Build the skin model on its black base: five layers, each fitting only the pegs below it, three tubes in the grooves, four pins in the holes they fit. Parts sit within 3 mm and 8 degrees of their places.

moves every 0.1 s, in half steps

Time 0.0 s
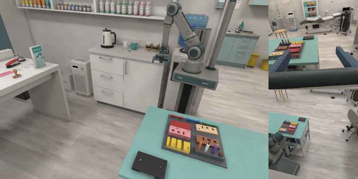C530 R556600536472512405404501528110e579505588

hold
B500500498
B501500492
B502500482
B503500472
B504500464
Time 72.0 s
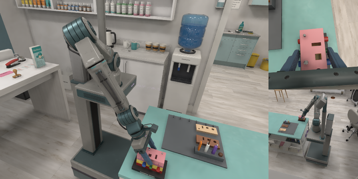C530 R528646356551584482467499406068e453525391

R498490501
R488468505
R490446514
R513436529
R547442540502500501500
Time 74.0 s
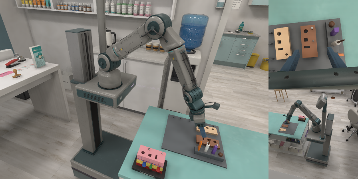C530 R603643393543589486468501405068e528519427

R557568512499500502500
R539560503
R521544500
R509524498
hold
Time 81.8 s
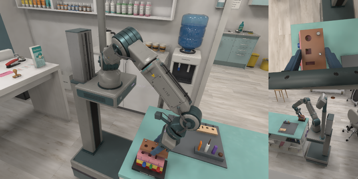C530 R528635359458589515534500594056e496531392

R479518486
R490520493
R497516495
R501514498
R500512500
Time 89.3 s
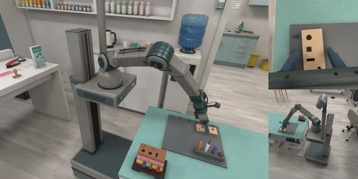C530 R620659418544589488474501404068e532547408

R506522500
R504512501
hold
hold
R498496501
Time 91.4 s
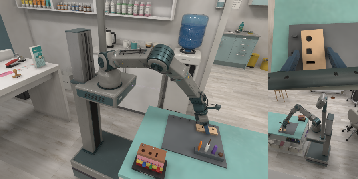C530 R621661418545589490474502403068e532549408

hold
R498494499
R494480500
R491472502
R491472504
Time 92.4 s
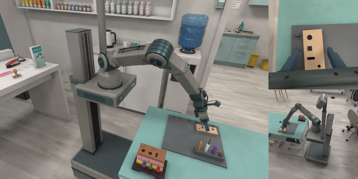C530 R619655418545589489474501403068e530544408

hold
R504514499499502502500e505516497
R509526498
R509530498
R507522498
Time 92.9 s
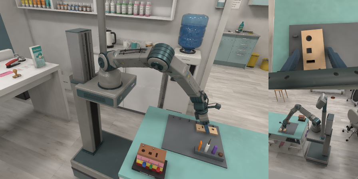C530 R621660418544589489473501404068e532548408

R504514499
R502506499
hold
hold
R498492499
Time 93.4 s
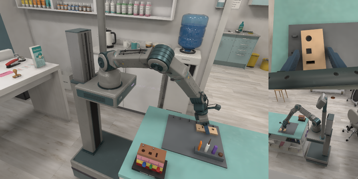C530 R621661417544589489474501404068e532549408

R494478500
R491470502
R491474504
R496484501
hold
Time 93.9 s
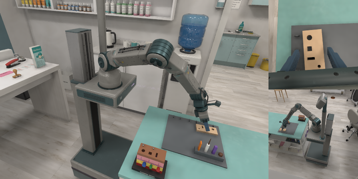C530 R619655418544589489473501404068e530544408

hold
R500500500
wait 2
R489512503
R479526507e496510491
R488530505
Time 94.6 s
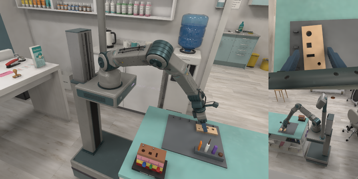C530 R617658419544589489473501404068e530545408

R500528500
R504518499
R502508499
hold
hold
hold
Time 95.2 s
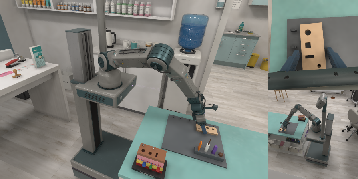C530 R617662418544589489473501404068e532548407

R500500500500500500479
hold
hold
hold
R500484500
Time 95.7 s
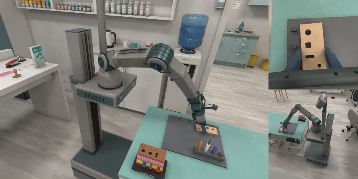C530 R617662418544589489473501404056e532548407

R498454499
R488430490500506500500
R469424477500516500500e461438497
R459438468500526500500
R463458469500534500500
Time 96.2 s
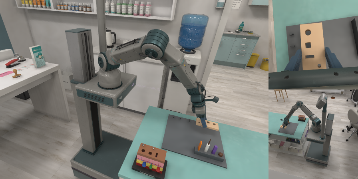C530 R611645413542589482460501408056e524535408

R468474472500538500500
R470482475500538500500
R470484475500538500500
R470486475500538500500
R470486475499540502500e495488505
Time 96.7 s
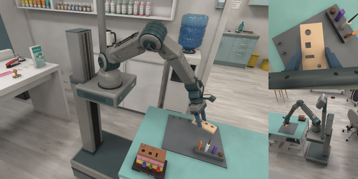C530 R603640406533589469430501429056e522527411

R467486476499540502500
R467488476500538500500
R467488476500538500500
R468488474500538500500
R468490474500538500500
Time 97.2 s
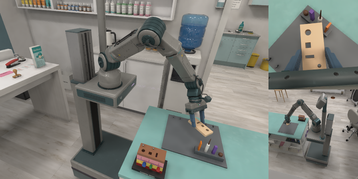C530 R594637400520589460409502458056e520524412

R467490476499540502500
R467490478499540502500e496498499
R467492478500538500500
R465492476500538500500
R465492476500538500500
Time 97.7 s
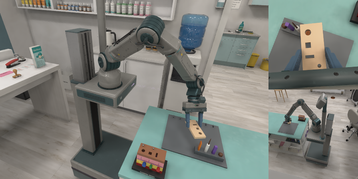C530 R585635394504589455400501494056e519523412

R467492478499538502500
R467492478499540502500
R467492478500540500500
R465494477500538500500e492502491
R465492477500538500500e493504490
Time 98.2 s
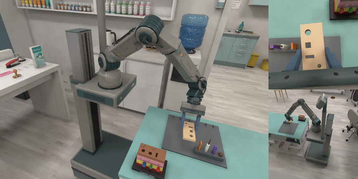C530 R575633388487589457405501530056e518522412

R467494478500538500500e494502492
R466494480499538502500e494502492
R466494480499538502500
R466494480500538500500
R466494480500538500500
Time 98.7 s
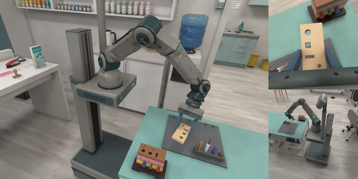C530 R566632382473589464422501562056e516523409

R468494480500540500500
R466496480500540500500
R466496480500538500500
R468494482499538502500
R470494481499538502500e486508484
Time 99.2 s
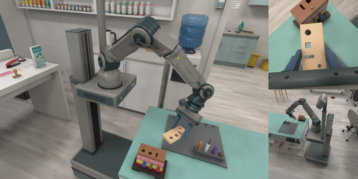C530 R558630377461589476449501586056e513523407

R468496480500538500500
R466496480500538500500
R468494482500538500500
R470494483500540500500
R470496481500540500500
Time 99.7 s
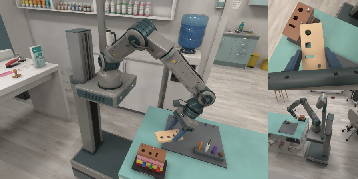C530 R549629372456589492484501599056e509525403

R470496481500538500500
R470496481500538500500
R470498481500538500500
R467498478502538501500
R463500475502538501500e473510478
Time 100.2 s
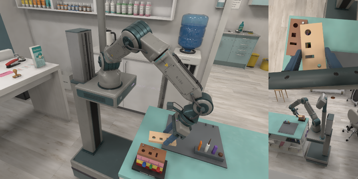C530 R540628366456589509520500598056e504526399

R460504474500532500500e471510477
R458512471500522500500
R469512479500512500500
R484508489
R497502497
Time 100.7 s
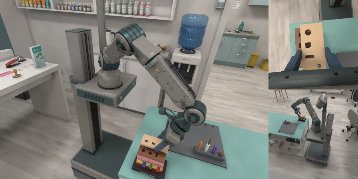C530 R533631361458589515534500594056e499528395

hold
hold
hold
R491504487
R483508472
R483514472499502502500
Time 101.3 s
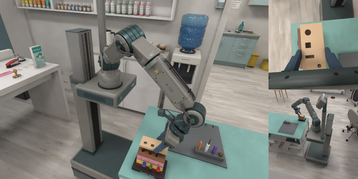C530 R531632358458589515534500594056e498530394

R491516481
R496516493498500499500
R499516498
R498516499
R500514500
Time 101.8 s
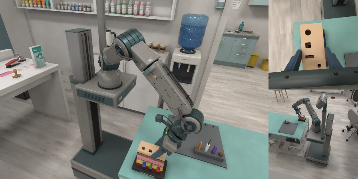C530 R529636356458589515534501594056e499533392

hold
R500504500
hold
hold
R500500500
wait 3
R500500500500500500515
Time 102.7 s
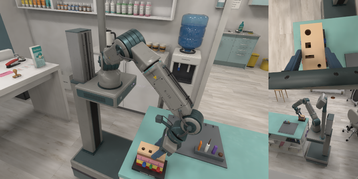C530 R529637356458589514534501594056e499533392

R500500500500500500510
hold
hold
R506492500
R518470501500498500500
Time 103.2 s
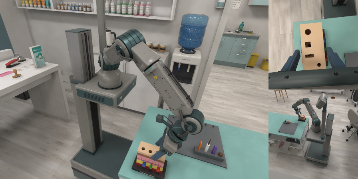C530 R530636356457589514534501594066e499533392

R525460501
R516474501
hold
R500500500
hold
hold
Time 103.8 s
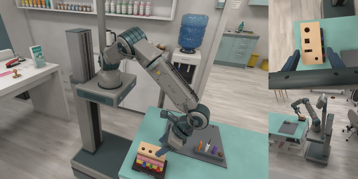C530 R533631356457589514533501594066e500531394

hold
R520494504500484500460
R537488509501468502460
R539488509501462502470
R529492506499462502500
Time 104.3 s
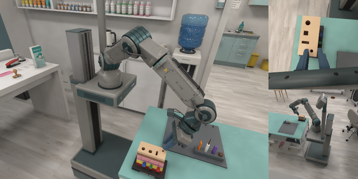C530 R540629357454589505512501599021e504531396

R524494503499462502500
R526496503499462502500
R526496505499462502500
R526496505500462500500e506492508
R526496503500464500500
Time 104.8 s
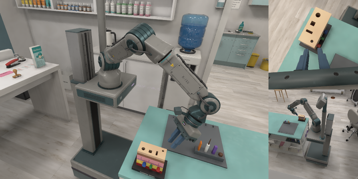C530 R547628358454588488476501597021e508529399

R526498503499464502500
R527498506499462502500
R527496506499462502500
R526496505499462502500
R528498504498464499500
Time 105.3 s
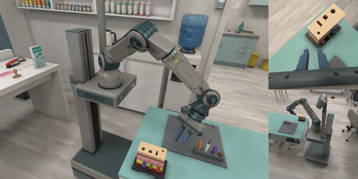C530 R554627359460587472444500583021e510526403

R527498506498464499500
R529498506499462502500
R530498504499462502500e501494504
R530498504498462501500e497494503
R527498506498464499500
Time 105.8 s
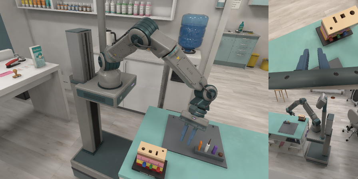C530 R562627361471586459419501559021e511524405

R529498508498464499500
R529498506498462501500
R529500506498462501500
R529500506498464499500
R529500506500462500500
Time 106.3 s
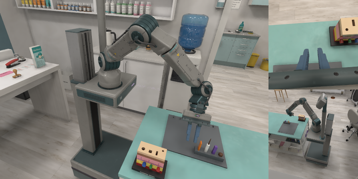C530 R570626363486585450404501527021e511522407

R531498507500462500500
R531500509498462499500
R531500509498464499500e492498498
R531502509498464499500e491500495
R529502506498462499500
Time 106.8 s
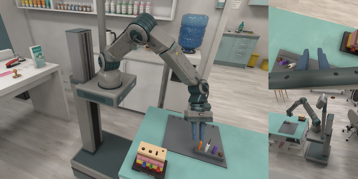C530 R578627365504585447400500492021e510520407

R531502509498462499500
R531502509498462499500
R531502509498462499500
R531504509498462499500
R530504511499464498500
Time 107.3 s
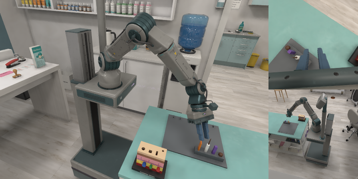C530 R587627367523584450409500458021e508520406

R530506511499464498500e490508485
R529506508498462499500
R529508508500462500500
R530508511501462498500
R528508510499462498500
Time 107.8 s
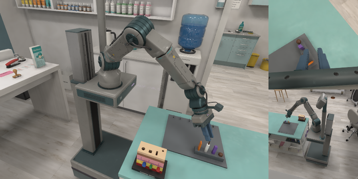C530 R595629370540583461429500429021e506523403

R528510510499462498500
R528512510499464498500
R527514508499464498500
R527518508499462498500e493532473
R529526508501464498500e495544467
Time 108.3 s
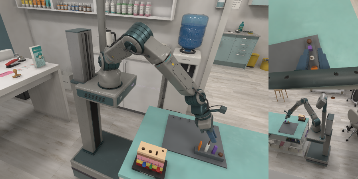C530 R602634372552582476458500409021e505528398

R530536504500474500500
R529540502500484500500
R518528501
R506512500
hold
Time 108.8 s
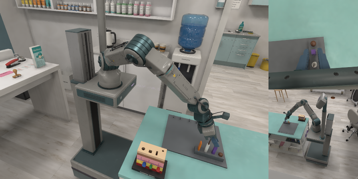C530 R607640373554582481467500405021e508537394

hold
hold
R505514497498498499500
R509528496
R511532497501500498500
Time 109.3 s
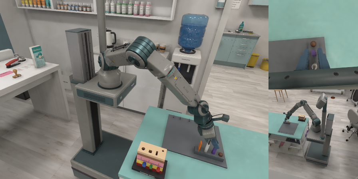C530 R609644372555582481468500405021e510540394

R507526496
R503514497
R502506499
hold
hold
hold
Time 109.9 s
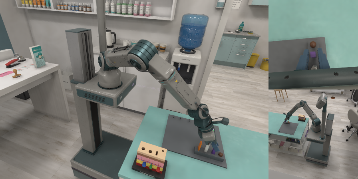C530 R610647372555581481468500405021e511542394

R500500500500500500487
hold
hold
hold
R500484500500500500495
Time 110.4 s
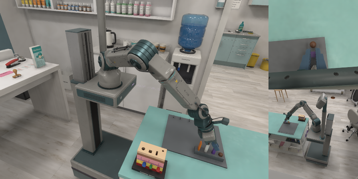C530 R609647372555581481468500405011e511542394

R500456500e482480499
R496426499e467464499
R489408495500504500500e458454501
R479408488500512500500e461442512
R465424476500524500500
